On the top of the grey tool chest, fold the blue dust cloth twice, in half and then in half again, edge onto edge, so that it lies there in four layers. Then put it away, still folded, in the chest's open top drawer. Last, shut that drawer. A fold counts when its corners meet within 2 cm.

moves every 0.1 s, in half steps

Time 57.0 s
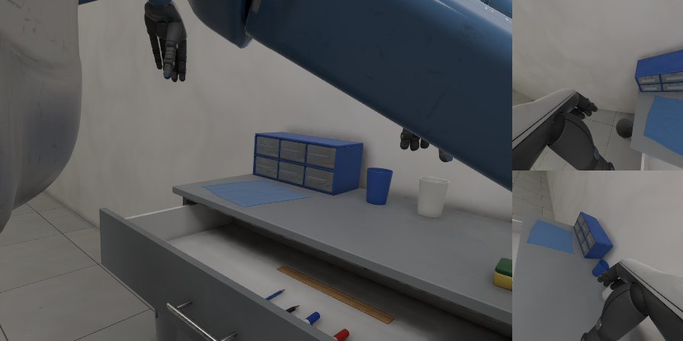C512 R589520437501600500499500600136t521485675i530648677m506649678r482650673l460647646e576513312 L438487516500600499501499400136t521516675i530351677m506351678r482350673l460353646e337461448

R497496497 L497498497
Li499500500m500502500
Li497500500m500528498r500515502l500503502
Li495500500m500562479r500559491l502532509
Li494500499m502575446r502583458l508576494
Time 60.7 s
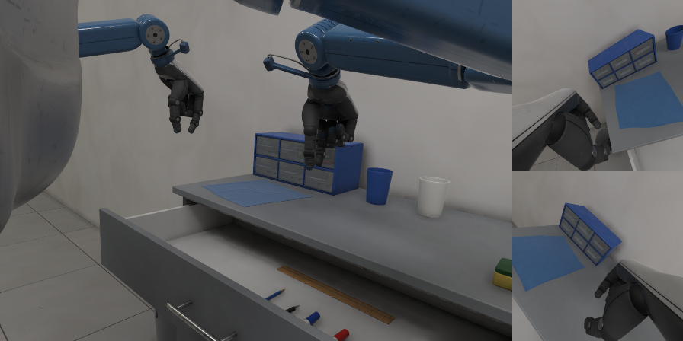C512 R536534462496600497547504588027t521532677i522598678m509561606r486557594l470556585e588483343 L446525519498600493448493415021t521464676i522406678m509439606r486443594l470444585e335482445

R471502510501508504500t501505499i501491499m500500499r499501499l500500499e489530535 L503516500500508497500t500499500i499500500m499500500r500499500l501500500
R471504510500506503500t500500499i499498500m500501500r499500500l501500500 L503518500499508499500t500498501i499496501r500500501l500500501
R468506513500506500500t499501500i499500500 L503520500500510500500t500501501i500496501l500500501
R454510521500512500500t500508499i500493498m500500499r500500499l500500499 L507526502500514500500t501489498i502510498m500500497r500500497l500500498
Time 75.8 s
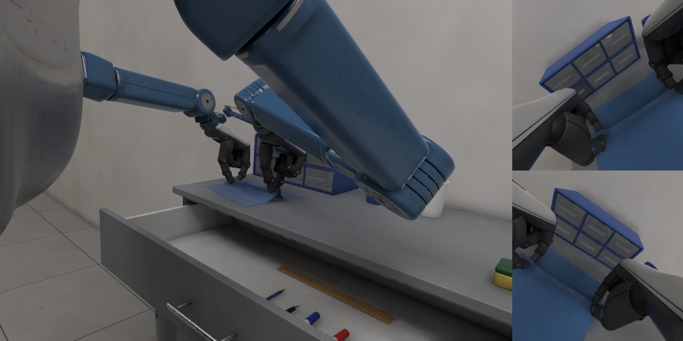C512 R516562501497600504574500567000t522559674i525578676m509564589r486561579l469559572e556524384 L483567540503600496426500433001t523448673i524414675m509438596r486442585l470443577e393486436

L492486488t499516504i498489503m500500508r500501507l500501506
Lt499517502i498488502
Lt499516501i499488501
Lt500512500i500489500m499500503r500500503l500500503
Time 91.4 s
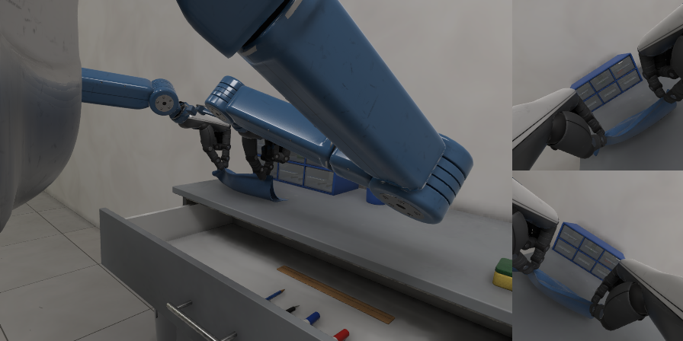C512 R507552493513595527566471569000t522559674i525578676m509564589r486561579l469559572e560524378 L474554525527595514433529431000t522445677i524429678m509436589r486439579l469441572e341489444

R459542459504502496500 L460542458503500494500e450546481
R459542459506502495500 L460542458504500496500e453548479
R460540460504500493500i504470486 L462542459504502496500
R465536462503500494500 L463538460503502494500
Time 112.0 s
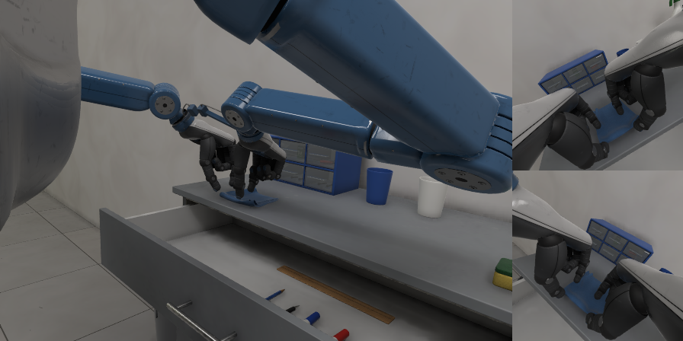C512 R496561484486597518550491586018t521538677i521595678m509561606r486557594l470556585e573510369 L479562498521597490428509431018t521461676i522405678m509438605r486443593l470445584e340485445

R500538500493500504500 L500538500494500505500
R500538500493500504500 L500538500494498505500
R499524499 L499522499
L497506497499500501500
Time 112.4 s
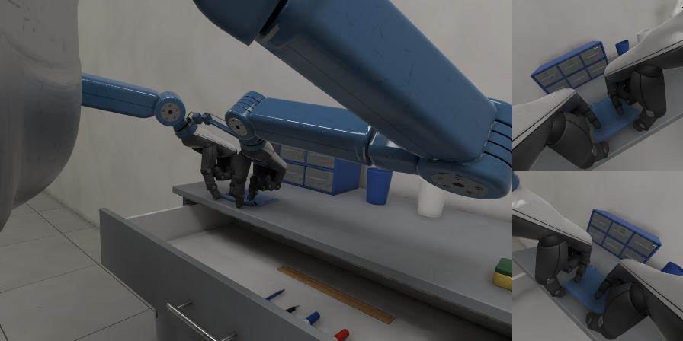C512 R496567484483598514550496587018t521539676i521595678m509561606r486557594l470556585e572512369 L479568498518597487428504430017t521460676i522405678m509438605r486443593l470445584e344487445

Lt500501501
R499504499500500500500 Lt500502501
Li499501500
Lt500503501
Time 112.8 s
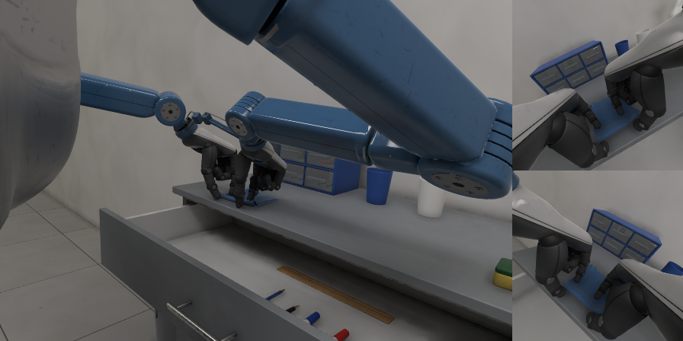C512 R496567484483598514550497587017t521539676i521595678m509561606r486557594l470556585e572512369 L479568498518598486428503431016t521460677i521405678m509438605r486443593l470445584e344487445

Rt500500501i500498500 Lt500501500
Rt500504500i500495500 Lt500496500i500504500
R500502497i500495500 Li501505500
Rt500505500i500494500 Lt500496500i501506500
R499502499t500505500i500494500 Lt500495500i500506500
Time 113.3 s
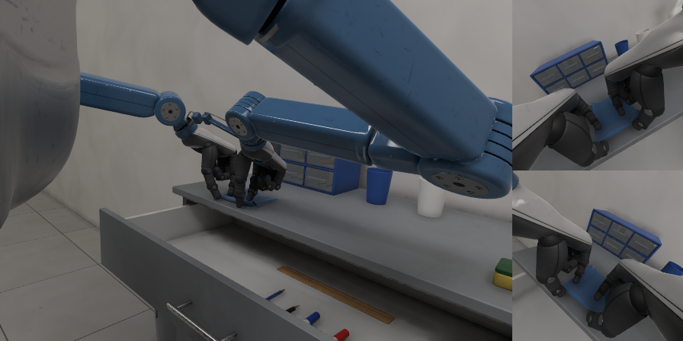C512 R496567484483598514550497587012t521542677i522590678m509562606r486557594l470556585e572512369 L479568497518598486428503431012t521458677i522410678m509438605r486443593l470445584e344487445

Rt500505500i501494500 Lt500495500i500505500
Rt500506500i501494500 Lt500494500i500506500
Rt500506500i501494500 Lt500494500i501506500
Rt499506500i500494500 Lt500493500i501506500
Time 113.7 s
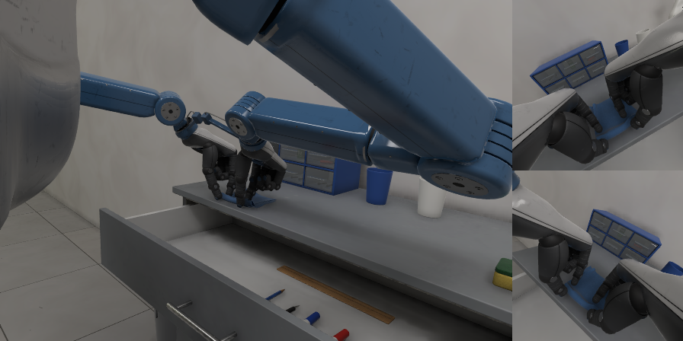C512 R496567484483598514550497587004t522547677i523583679m509562606r486557594l470556585e572512369 L479567497517598486428503431005t522454677i522417679m509438605r486443593l470445584e344487445

Rt499507499i500493499 Lt500493499i501506500
Rt500506499i501493499 Lt499492499i500506500
Rt500506500i501493500 Lt499492499i501507499
Li501508499
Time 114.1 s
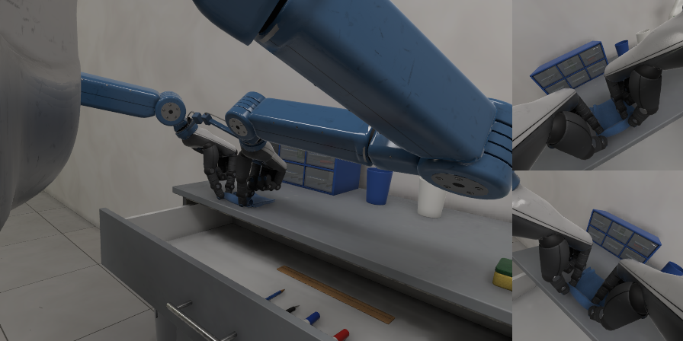C512 R496567484483597514550496587000t522553677i523577679m509562606r486557594l470556585e572512369 L479568498518597487428504431000t522447677i523423679m509438605r486443593l470445584e344487445

Rt500506500i500499500 Lt500494499
Rt500508498i501492498m500500499 Lt499497499i500503499
Rt502522492i504477492m500500496r500501497l500500497 Lt501485495i503515495m500500498r500500499l500500499
Rt504535485i507463484m500499495r500500496 Lt502472489i505529488m500501495r500500496l501500496
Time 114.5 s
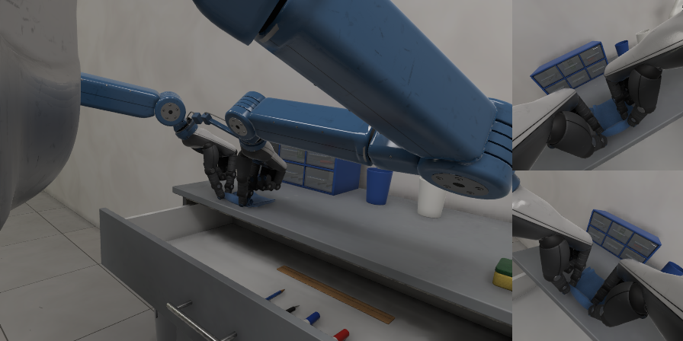C512 R496567484483597514550496587000t522555678i523576679m509562604r486557593l470556584e572512369 L479568498518597487428504431000t522446677i523424679m509438605r486443593l470445584e344487445

Rt504541482i508459480m500500495r500500496l501501496 Lt504461483i508540481
Rm500500495r500500496l501501496 Lm500500495r500500496l501499496
Rm500500495r500500496 Lm500500495r500500496l501499496
Rm500500496r500501496l500501497 Lt504460483m500500496r500500496
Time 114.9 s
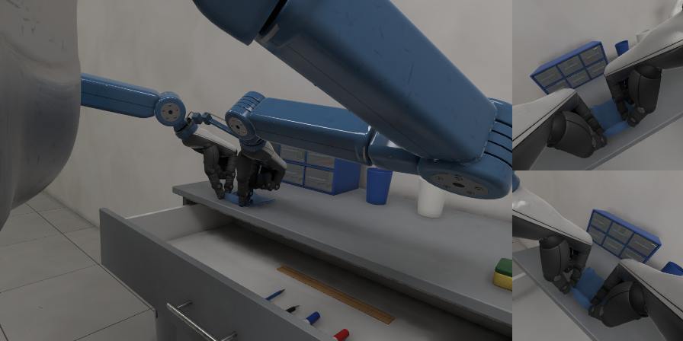C512 R496567484483597514550496587000t521555678i523575679m509561597r486557587l470557579e572512369 L479568498518597487428504431000t522446677i523426679m509439598r486443588l470444579e344487445

R499494496m500500496r500501496l500501497 L494496497m500500496r500499496l500499497
R499486496m500500496r500501496l500501497 L494486497m500500496r500499496l500499497
R497476497t504540482i507461481m500500496r499501496l500501497 L496476496t504460482m500500496r499499496l500499497e500486503
R496468496t503533487i506468486m500501496r499501496l500501497 L497468494t504465485i507535484m500499496r499499496l500499497e501482504
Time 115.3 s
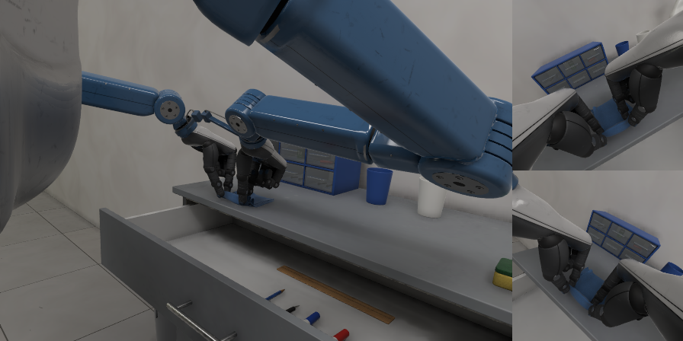C512 R496565484483598514550496587000t521555678i523575679m509562592r486558582l469558575e572511369 L478566497518597487428504431000t522445677i523425679m509439593r486442583l470443575e343486445

R493454493t502525491i504475490m500501496r499501496l500501497 L493454493t502472489i505528488m500499496r499499497l500499497e497476506
R490440490t501521493i503479492m500502497r500502498 L490438490t502479493i504520492m500499497r500498497e488470505
R478430479506502495500t500523492i500478491m500502499 L479430481506502495500t502478493i504521492m500498498l500499499e465474503
R463434469513506488500t501526490i498475489r500502500 L466436472512506489500t501474491i503526490r500498499e436488496
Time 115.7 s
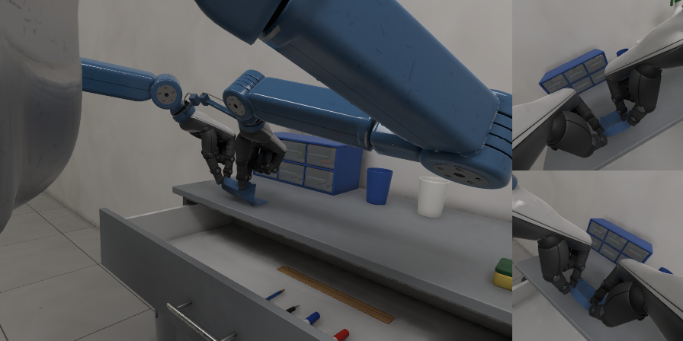C512 R495554482484597516550494586000t519556677i524575679m509564588r486560579l469559572e573508371 L477554496519597489428506431000t523445677i525424679m509437588r486441579l469441572e338480446

R444446457519508482500t505530489i504469487 L449448463518510484500t501478492i502523491r499498499l500499500e413504488
R434456450522510477500t506533487i506466485 L439456455522512480500t500474490i500527489r499498500e395518478
R431464447522510477500t506536484i506463482 L438464451522512477500t501470488i501530487m500500501e396530471
R437470452521510478500t507540482i507460480 L444470454519512479500t502467486i503534484
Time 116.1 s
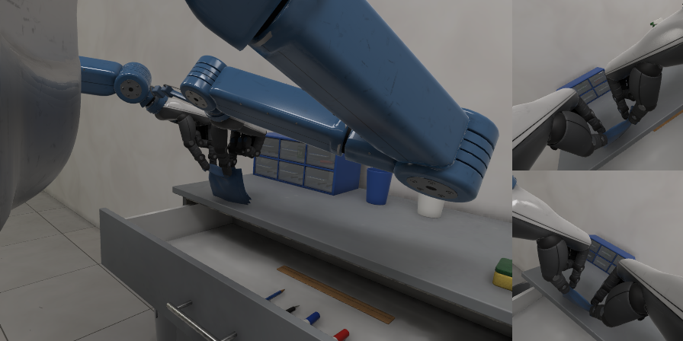C512 R483543473499595532554474580000t518556677i524575679m509564588r486561579l469559572e566517377 L466544488532595503426527439000t523445677i527425679m509436588r485439579l468440572e317483442

R459480467513508485500 L464480470512508486500t502463484i503537482
Lt505460482i507541480
hold
hold
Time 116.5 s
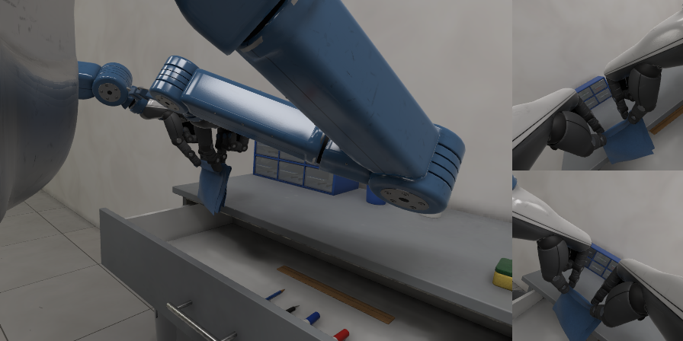C512 R479541470506592538555465576000t518556677i523575679m509564588r486561579l469559572e560522381 L463542485538592507426534443000t521445677i524425679m509436589r485439579l468440572e309486439

L496498498
hold
R494510497501500499500t507534486i507465484 L494512497501500499500
R497542497504500496500t506527490i505472489m500500499r499501498l500501499e503506486 L499542499504500496500t505462484i507539482
